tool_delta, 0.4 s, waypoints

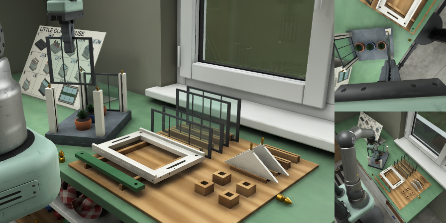R -258 156 988, 0 100 0, -20 0 -98, 2. Camera 1209, 0 32 95, 100 0 0

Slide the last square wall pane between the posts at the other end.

R501500509500500500498
